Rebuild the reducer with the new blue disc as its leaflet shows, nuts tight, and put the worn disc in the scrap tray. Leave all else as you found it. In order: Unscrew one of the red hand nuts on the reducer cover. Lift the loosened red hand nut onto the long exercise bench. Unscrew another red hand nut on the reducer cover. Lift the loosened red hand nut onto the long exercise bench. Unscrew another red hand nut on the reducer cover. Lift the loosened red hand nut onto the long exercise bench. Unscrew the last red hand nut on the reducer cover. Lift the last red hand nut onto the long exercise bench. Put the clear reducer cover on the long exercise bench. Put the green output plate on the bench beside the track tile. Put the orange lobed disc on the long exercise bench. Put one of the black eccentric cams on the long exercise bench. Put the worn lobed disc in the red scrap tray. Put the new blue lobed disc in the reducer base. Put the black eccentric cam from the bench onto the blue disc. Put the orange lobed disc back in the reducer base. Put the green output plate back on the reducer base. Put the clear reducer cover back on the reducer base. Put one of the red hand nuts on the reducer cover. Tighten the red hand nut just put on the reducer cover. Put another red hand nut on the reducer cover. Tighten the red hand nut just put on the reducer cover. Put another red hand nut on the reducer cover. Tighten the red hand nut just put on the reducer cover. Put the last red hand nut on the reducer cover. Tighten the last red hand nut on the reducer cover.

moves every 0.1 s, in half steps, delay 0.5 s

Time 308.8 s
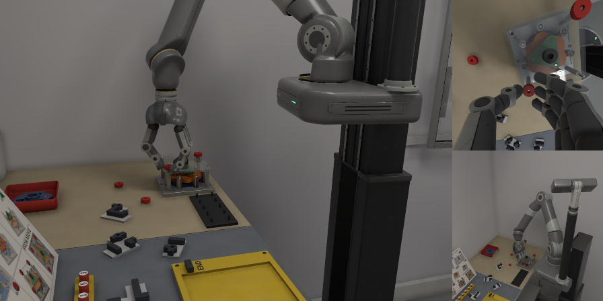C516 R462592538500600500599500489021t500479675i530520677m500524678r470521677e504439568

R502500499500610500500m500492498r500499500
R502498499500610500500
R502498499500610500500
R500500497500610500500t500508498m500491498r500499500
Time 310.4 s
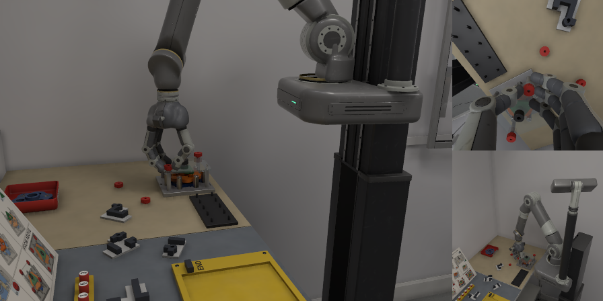C516 R463592538500600500406500534019t500480675i530514676m500523678r470514676e502432535

R498500501500610500500t500509497i500499500
R498500501500610500500
R498502501502610499500
R500500503502610499500
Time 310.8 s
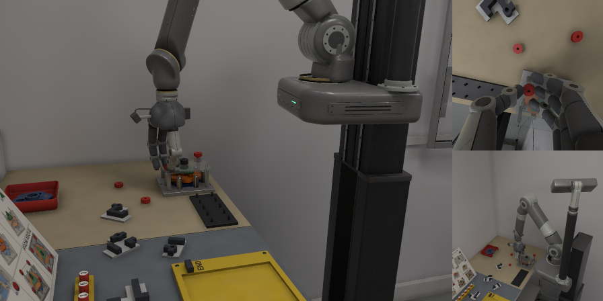C516 R462592538500600500474500596019t500481675i530514676m500523678r470514676e502434522

R500500503500610500500
R501500502500610500500e501520452
R501500502502610499500
R501502502502610499500
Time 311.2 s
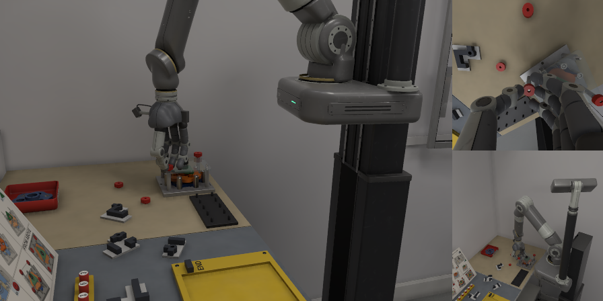C516 R462592538500600499546501589019t500481675i530513676m500523678r470514676e502435515

R501500502500610500500
R501500502500608500500
R503502500500586500500
R502500499502558499500e503516476
